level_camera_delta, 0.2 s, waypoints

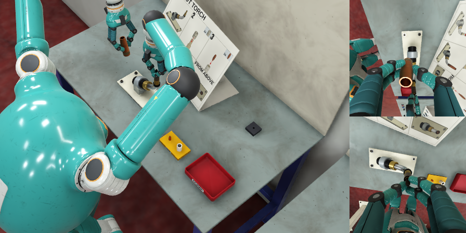R -43 1216 1069, 0 100 0, 80 0 -60, 0, tips 0 -9 145, 12 10 147, -12 2 144. L -158 1206 1189, 15 97 -21, 82 0 57, 14, tips 0 16 144, 12 -13 146, -12 -16 146. Base. Camera 2233, 2 81 58, 100 -2 0

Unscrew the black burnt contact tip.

R501500500500478500500t500507497i500490496m500498499 L500500500500500500487t500471485i500523488m500530483
